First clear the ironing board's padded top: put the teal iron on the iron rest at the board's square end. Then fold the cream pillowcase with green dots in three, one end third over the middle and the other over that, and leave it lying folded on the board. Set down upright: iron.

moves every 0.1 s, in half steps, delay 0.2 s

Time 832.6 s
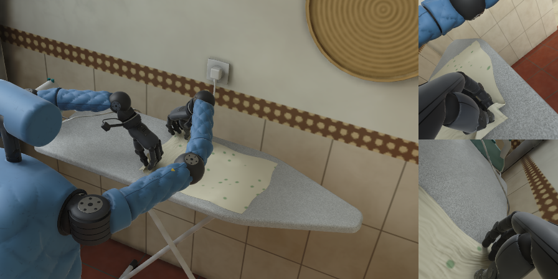C534 R499754639510598519418497557028t516520624i526572625m506557625r486559621e507721545 L472754592501600500409501542000t517450621i525433623m506439625r486440621e375715611

Rt500507500i499492500m500494500r501494499
Rt500507500i499491499m500494500r501494499
R501506496t500507500i499490499r500495500
Rt500507500i499491499
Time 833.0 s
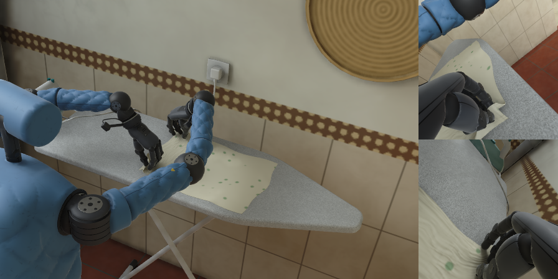C534 R498754639509598519418496557014t517529624i525568626m506550625r487551621e507721545 L472754592501600500409501542000t517450621i525433623m506439625r486440621e375715611

Rt500507499i499492499
Rt500507500i499491499
Rt500507500i499491499
Rt501507500i499490499
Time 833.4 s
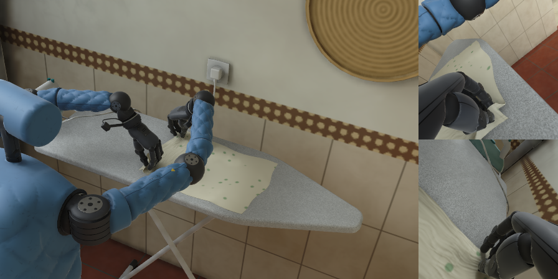C534 R498754639509598520418496557002t516536624i525562626m506547625r487547621e508721544 L472754592501600500409501542000t517450621i525433623m506439625r486440621e375715611

Rt501509499i499494498
Rt503522492i499484494m500494497
Rt506537480i498476489m500488493
Rt508546468i498471484m500483489
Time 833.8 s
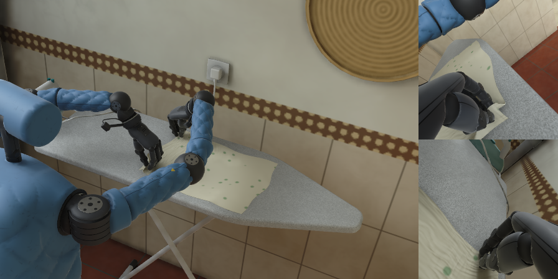C534 R498754639509598519418496557000t517542625i524556626m506549626r487547621e508721544 L472754592501600500409501542000t517450621i525433623m506439625r486440621e376715611

Rt508543470
R500496497500500500500t508536476i498476487m500488492r500504500
R501494496t503508494i500497497m500509500r499513501
R501492496t501475502i502517501m500527501r497531502
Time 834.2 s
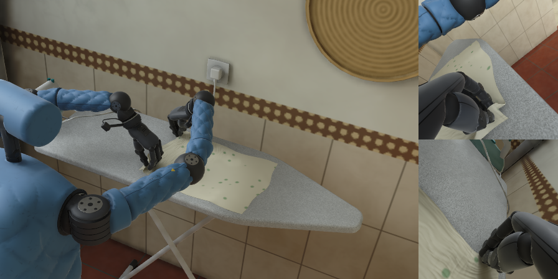C534 R498754639509598519418496557000t516548622i524553625m506549625r487547621e508721544 L472754592501600500409501542000t517450621i525433623m506439625r486440621e376715611

R500488494t501464502i503527500m500534501r497530500
R498488496t500465502m500523499r498519498
Ri501514499m500510498r499509498
L497504497
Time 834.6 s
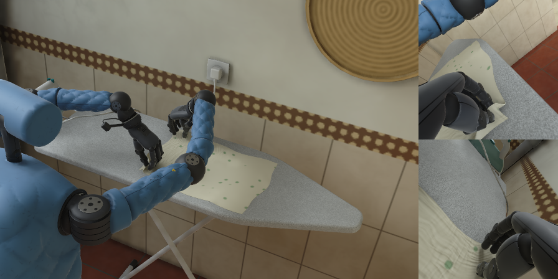C534 R499753638509598519418496557037t517523624i526574626m506579626r485578622e508721544 L472754592501600500409501542000t517450621i525433623m506439625r486440621e375715611

Ri500502500
hold
hold
hold
R501502496
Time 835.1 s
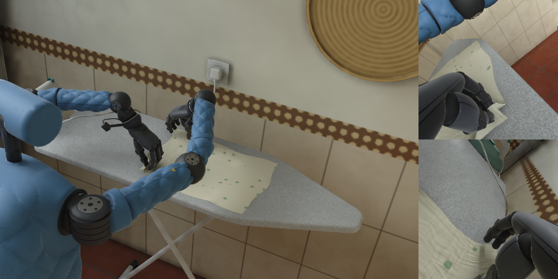C534 R499752638509598519418496557057t516510623i527583625m506583625r484583621e508721544 L472754592501600500409501542000t517450621i525433623m506439625r486440621e375715611

R505508494502500501500
R508512494
R503510497
R498508499500500500500
R498510499
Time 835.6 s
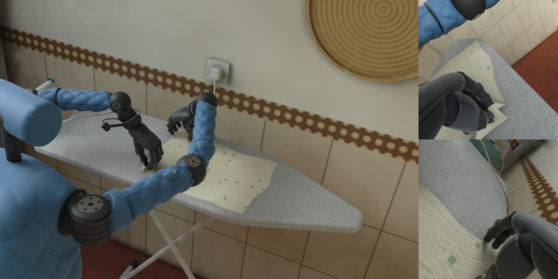C534 R501754638508598520418495557056t516510623i527583625m506583625r484583621e509722543 L473754592501600500409501542000t517450621i525433623m506439625r486440621e376715611

hold
R498508499t501499501
hold
hold
hold
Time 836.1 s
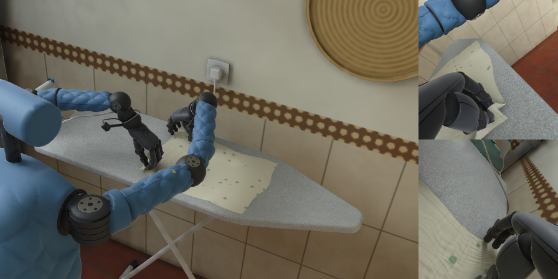C534 R500754638509598520418496557056t516510623i527583625m506583625r484583621e509722543 L472754592501600500409501542000t517450621i525433623m506439625r486440621e376715611

R501508498500500503500
Rt502499500
hold
hold
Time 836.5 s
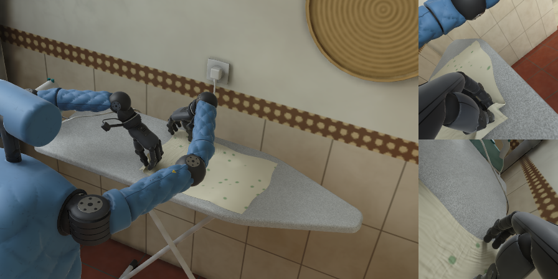C534 R501754638509598520418495558056t517511624i527583625m506583625r484583621e509722543 L472754592501600500409501542000t517450621i525433623m506439625r486440621e376715611

Rt501500500r500496500
Rt501510499i500495499m500497499r501494500
Rt501523497i499487499m500493499
Rt503536492i498480497m500489498r500496500
Rt504536490i498481496m500488498r500495500
Rt503521494i499485497m500489499r501492500
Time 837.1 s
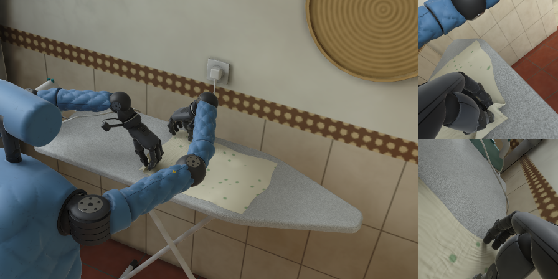C534 R501754638509598520418496558046t516516623i526577624m506580624r485578621e509722543 L473754592501600500409501542000t517450621i525433624m506439625r486440621e376715611

R498504496t500504499i500494499m500494500
R498504496t498487505i500504502m500501501r500498500
Rt498475507i501511503m500507502r500503500
Rt498474506i501513503m500508502r500505500
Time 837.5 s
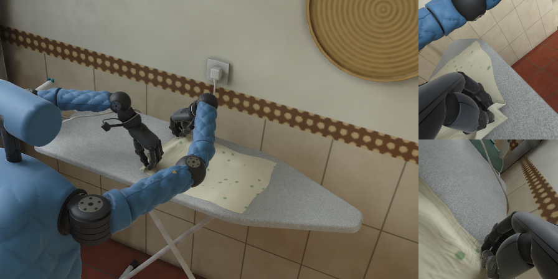C534 R500755638508598520418495557000t519548616i525561622m506567622r485571621e509722543 L472754592501600500409501542000t517450621i525433623m506439625r486440621e376715611

Ri501515503m500505501
Rt499485502i501512501
Rt500487502i501510501
Rt500486502
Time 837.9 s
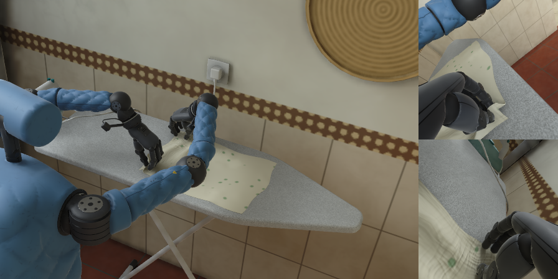C534 R500754638507598520418494557029t517527622i526570624m506574624r485575621e509722543 L472754592501600500409501542000t517450621i525433623m506439625r486440621e376715611

Rt500486502i500505501
R503510497t501487502i500497500
Rt501487501i500495499
hold
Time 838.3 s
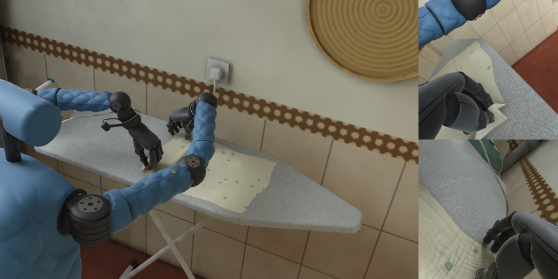C534 R500754638508598520418495557039t516522623i527580625m506575624r485575621e509722543 L472754592501600500409501542000t517450621i525433623m506439625r486440621e376715611

Rt502489501i500498500
Rt502489501
hold
R500498497t502485500i500504500m500505500r500504500
R501494496t503479499i501509500m500509500r499509500
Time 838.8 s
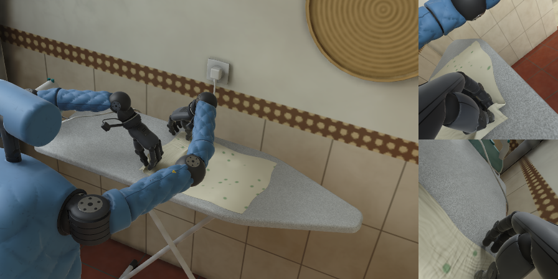C534 R500754638508598520418495557040t516518624i526575625m506575624r485575621e508722544 L472754592501600500409501542000t517450621i525433623m506439625r486440621e376715611

R502492494496502502500t502482498m500508500
R501492490492502503500
R496492489492502503500t499506500
R496494489490504505500t498511501
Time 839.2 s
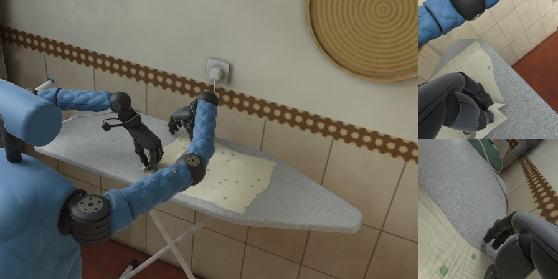C534 R501753637507598517419496558069t519498623i527583625m506583625r484583621e508721544 L473754592501600500409501542000t517450621i525433624m506439625r486440621e376715611

R498496490489504504500t498511501
R496496489489504504500
R496496489489504504500
R496496489489504504500t500501500
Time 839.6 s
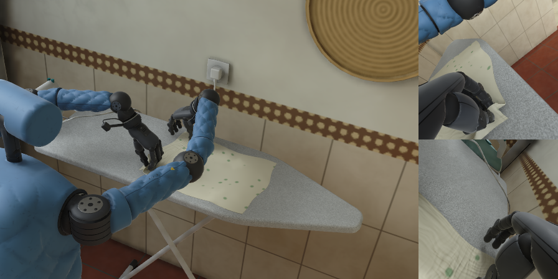C534 R501753635505599510420498560060t517508624i527584625m506584624r484584621e507720545 L473754592501600500409501542000t517450621i525433623m506439625r486440621e376715611

R498496490490502505500
R498496490492502503500
R497496492493502502500
hold
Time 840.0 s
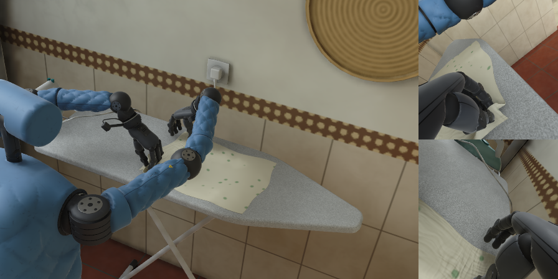C534 R501752633501600502422500562058t517509624i527584625m506584624r484584621e505719547 L473754592501600500409501542000t517450621i525433623m506439625r486440621e376715611

R497498495
hold
hold
hold
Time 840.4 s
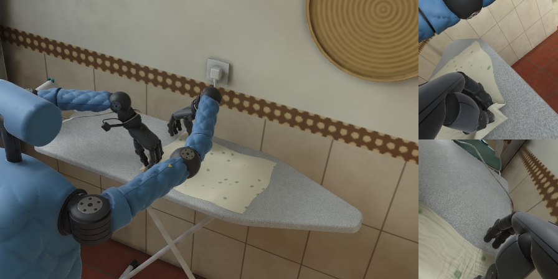C534 R500752632500600500422501563058t517509624i527584625m506584624r484584621e504719548 L473754592501600500409501542000t517450621i525433623m506439625r486440621e376715611

R497500497
R501506496
R504510493
R501508493
R498502496
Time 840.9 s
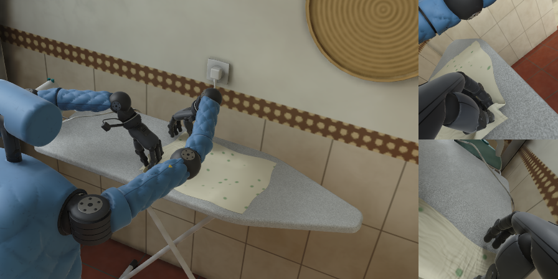C534 R501754632500600500422501563058t517509624i527584625m506584625r484584621e505719547 L473754592501600500409501542000t517450621i525433623m506439625r486440621e376715611

hold
hold
R497500497
hold
hold
R497502497m500501500
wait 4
R498500496t500501500r500497500
R500500494t501510500i500495500m500497500r501494500
R502500491t501521497i499489499m500494499
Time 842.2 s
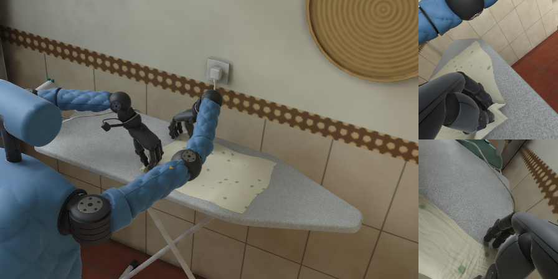C534 R501754632500600500422500563058t517510624i527584625m506584624r484584621e505720547 L473754592501600500409501542000t517450621i525433623m506439625r486440621e376715611

R504500493t503536492i498480497m500489498
R502500494t505546482i498473493m500483497r500495500
R501500493t504531487i498478494m500484497r501491500
R502498491t501512495i499489497r501491500
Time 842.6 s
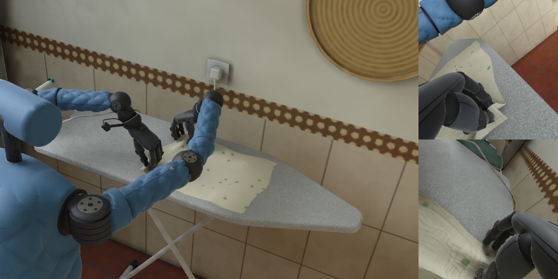C534 R502755631501600500422501563028t518530621i526572624m506578623r485578621e506720546 L473754592501600500409501542000t517450621i525433624m506439625r486440621e376715611

R504500493t500499501i500495499m500497500r500496500
R504500493t499484506i500503501m500502501r500501500
R505500491t498474508i501508502m500504502
R504500493t498475507i501509502r500502500
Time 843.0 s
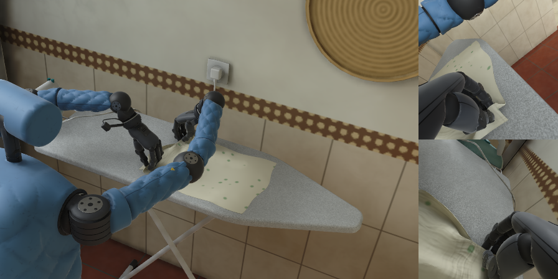C534 R503755630500600500422500563001t519548616i525563623m506568622r485569621e507720545 L472754592501600500409501542000t517450621i525433623m506439625r486440621e376715611

Rt499487503i501508502
Rt499492501
Rt500493501i500503501
Rt500493501
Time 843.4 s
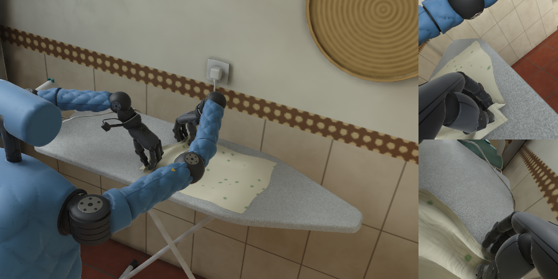C534 R504754629500600500422500563029t517526623i526571625m506571624r485572621e507720545 L472754592501600500409501542000t517450621i525433623m506439625r486440621e376715611

Rt500498501i500499500m500499500r500498500
R500502494500500500500t500503500i500497499r501494500
R502502494t501516496i499490498m500496499
R502502494500502503500t503532489i498481495m500491497r500496500
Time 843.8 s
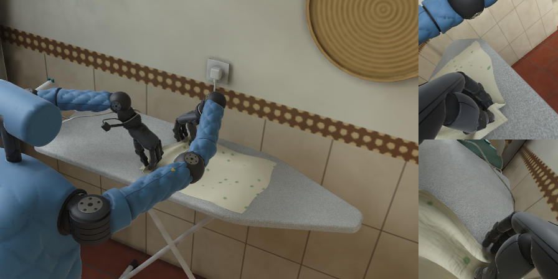C534 R504754629500600500422500563032t517523624i526572625m506571624r485571621e507720545 L472754592501600500409501542000t517450621i525433623m506439625r486440621e376715611

R500500494t506543478i498475490m500486495r500497500
R501498493500500500500t505533482i498479491m500487496r500496500
Rt505527484m500488496r500496500
R501500496t505526485i498478491m500487496r500497500
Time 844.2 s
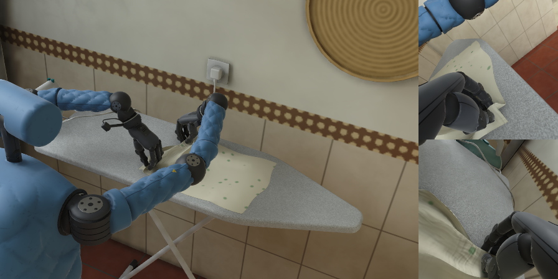C534 R505755628499600500423499563002t517545618i525561623m506566623r486565621e508721544 L473754592501600500409501542000t517450621i525433623m506439625r486440621e376715611

R502500494t506527484i498476490m500486495r500496500
Rt506528483i498475489m500486495r500496500
R500500497i498474488m500485494r500496500
Rt506529482m500485494r500496499
